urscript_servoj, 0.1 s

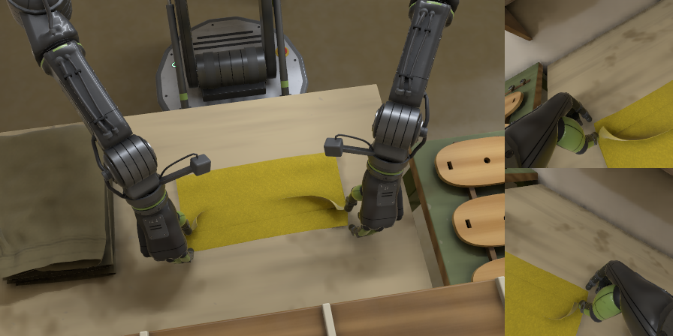R joints 84 21 -103 48 89 -42 35, 690 -147 26, -11 21 -97, 99 1 -11, 12, tips 15 28 125, 15 65 126, 7 44 74, -10 40 66, -21 39 60. L joints 83 22 -102 49 87 -43 36, 687 156 24, -11 -20 -97, -99 -1 11, 11, tips 15 -28 124, 15 -65 125, 7 -43 75, -10 -40 66, -21 -40 59. Torso joints 381. Base. Camera 923 -66 931, -37 6 -93, 14 99 0
servoj([1.4580, 0.3623, -1.7936, 0.8320, 1.5517, -0.7400, 0.6076]) # right
rq_move(224) # right
set_thumb([0.015, 0.028, 0.125]) # right
set_index([0.015, 0.065, 0.126]) # right
set_middle([0.007, 0.044, 0.074]) # right
set_ring([-0.010, 0.040, 0.066]) # right
set_little([-0.021, 0.039, 0.060]) # right
servoj([1.4518, 0.3823, -1.7812, 0.8509, 1.5224, -0.7491, 0.6244]) # left
rq_move(226) # left
set_thumb([0.015, -0.028, 0.124]) # left
set_index([0.015, -0.065, 0.125]) # left
set_middle([0.007, -0.043, 0.075]) # left
set_ring([-0.010, -0.040, 0.066]) # left
set_little([-0.021, -0.040, 0.059]) # left
set_torso([0.381])
set_base([0.000, 0.000, 0.0000])

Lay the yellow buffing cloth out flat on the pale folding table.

servoj([1.4608, 0.3820, -1.8152, 0.8700, 1.4734, -0.6570, 0.6723]) # right
set_thumb([0.015, 0.027, 0.125]) # right
set_index([0.015, 0.066, 0.125]) # right
servoj([1.4521, 0.4029, -1.7950, 0.8894, 1.4496, -0.6648, 0.6866]) # left
set_thumb([0.015, -0.029, 0.124]) # left
set_index([0.014, -0.066, 0.125]) # left
set_ring([-0.010, -0.040, 0.065]) # left
